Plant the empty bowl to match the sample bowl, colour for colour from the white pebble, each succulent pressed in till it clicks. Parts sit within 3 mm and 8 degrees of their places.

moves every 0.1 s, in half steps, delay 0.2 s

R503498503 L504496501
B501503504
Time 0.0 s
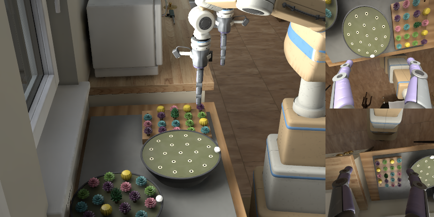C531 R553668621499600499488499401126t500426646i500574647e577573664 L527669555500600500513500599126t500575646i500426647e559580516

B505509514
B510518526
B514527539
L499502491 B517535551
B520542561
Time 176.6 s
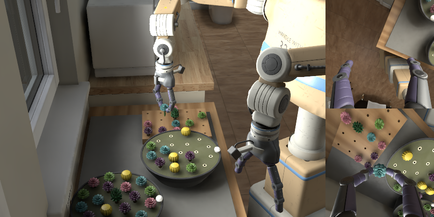C531 R501700576499600498556499417026t500478645i500521646e511607621 L552669439501600500455500589126t500575646i500426647e601580424

R548498417500516500500e483502415
R548498417498514499500e490490413
R550498417498514499500e496488408
R548496417500514500500e501498406
R548496417500514500500e509506408
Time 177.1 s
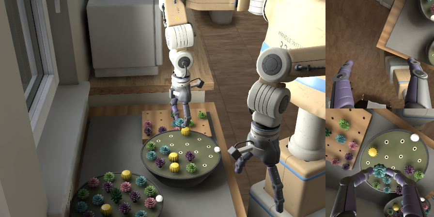C531 R514700552499600498543499410026t500478645i500521646e507607597 L552669439501600500455500589126t500575646i500426647e601580424

R547498419498512499500e513508414
R547496420498510499500e521498414 Le495498503
R545500426497508501500e525490418
R539506439499508502500e527500429
R526516460
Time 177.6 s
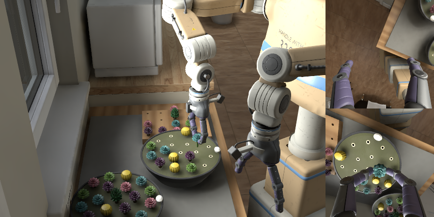C531 R528701527498600498532499405026t500478645i500521646e512607573 L552669439501600500455500589126t500575646i500426647e601580424

R512530483498502499500
R505530497
R501522503
R501510504
hold
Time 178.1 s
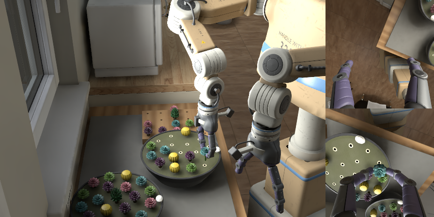C531 R530708523499600498530499405026t500478645i500521646e515612566 L552669439501600500455500589126t500575646i500426647e601580424

R501498503
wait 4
R501498504
hold
hold
hold
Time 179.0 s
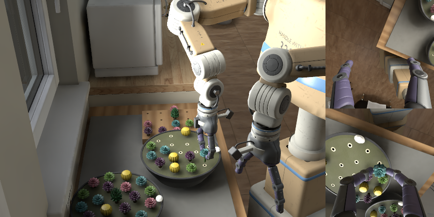C531 R530708524499600498531498405026t500478645i500521646e514612566 L552669439501600500455500589126t500575646i500426647e601580424

R503500505
R503502505
R501506503
R501510503
R501510503
R501510503
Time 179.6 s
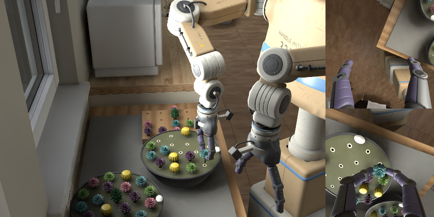C531 R530710524499600498531499405026t500478645i500521646e515613566 L552669439501600500455500589126t500575646i500426647e601580424

R501512503
R501510503
R501504503
R501500503
hold
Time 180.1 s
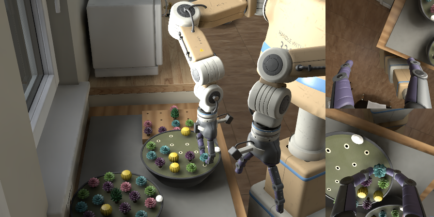C531 R530713524499600498531498405026t500478645i500521646e515616566 L552669439501600500455500589126t500575646i500426647e601580424

hold
R499502502
R499508502
R502510501
R502510501
R501508503
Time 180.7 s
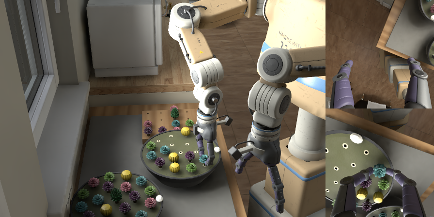C531 R530715524499600498531499405026t500478645i500521646e515617566 L552669439501600500455500589126t500575646i500426647e601580424

R501508503
R501506503
R501504503
R501506503
hold
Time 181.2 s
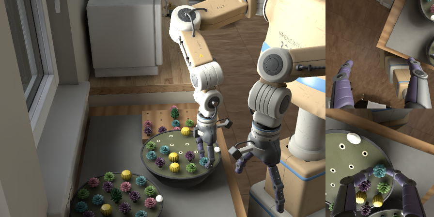C531 R530717524499600498531498405026t500478645i500521646e516618565 L553669439500600500455500589126t500575646i500426647e601580424

R501506503
hold
hold
R501502503
R501498503
R501496503
R501494503
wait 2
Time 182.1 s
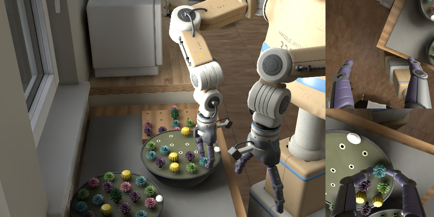C531 R530717524499600498531498405026t500478645i500521646e515618565 L552669439501600500455500589126t500575646i500426647e601580424

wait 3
Rt500513495i500480493
Rt500499500i500499500
Rt500498500i500502500
Rt500496500i500504500
Rt500494500i500507500
Rt500494500
Rt500497501
hold
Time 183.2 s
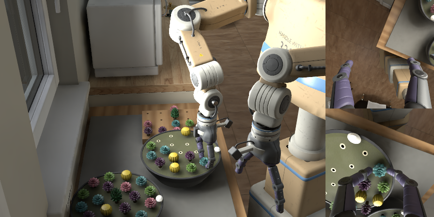C531 R530717524499600498531498405038t500472645i500527647e515618566 L552669439501600500455500589126t500575646i500426647e601580424

hold
hold
R501482503
R501466504
R501454504
R500448513500498500500e493460508
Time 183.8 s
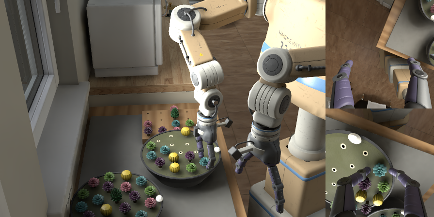C531 R530714524498600498531498405043t500470646i500530647e515616566 L552669439501600500455500589126t500575646i500426647e601580424

R492460537500494500500
R485478567500490500500
R479490584501488498500
R474494593503486499500
R476498593502484501500
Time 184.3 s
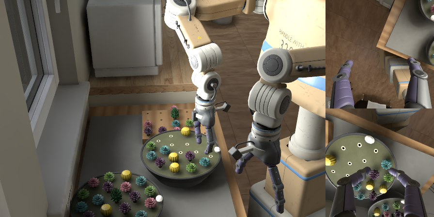C531 R527705534498600497536498407043t500470646i500530647e510609579 L553669439501600500455500589126t500575646i500426647e601579424

R478498587500482500500
R476498589500482500500e495488587
R477498591502482501500
R477498589503482499500
R477498589501482498500
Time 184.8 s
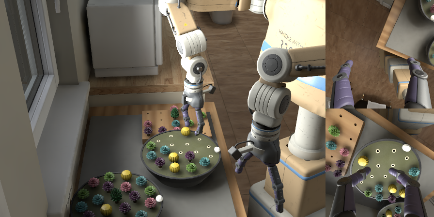C531 R519705559499600497550498414043t500470646i500530647e507606604 L552669439501600500455500589126t500575646i500426647e601579424

R479498590500482500500
R478496587502482501500
R477496589502482501500e535512587
R477500589502482501500e540514584
R481520578502484501500e533516561
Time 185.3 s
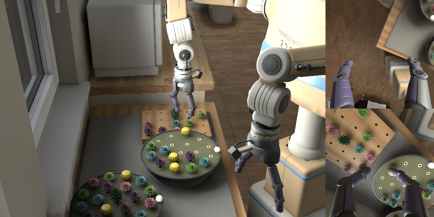C531 R512705583500600498565498424043t500470646i500530647e514607631 L552669439501600500455500589126t500575646i500426647e601580424

R484544564500488500500e528524538
R492560537500492500500e511536512
R500564515501494503500
R501558503
R503546499
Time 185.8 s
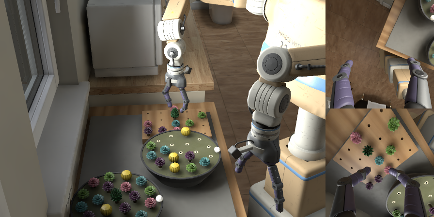C531 R508716600501600498573498432043t500470646i500530647e520614640 L552669440501600500455500589126t500575646i500426647e601579424

R503532497
R503520499
R503508499
hold
hold
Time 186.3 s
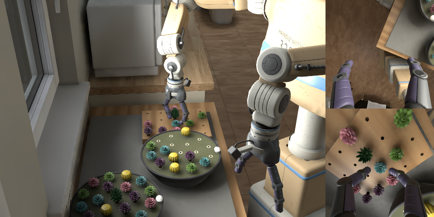C531 R508726600500600498574499432043t500470646i500530647e519618637 L552669440501600500455500589126t500575646i500426647e601580424

hold
hold
R503496497
hold
R503496497
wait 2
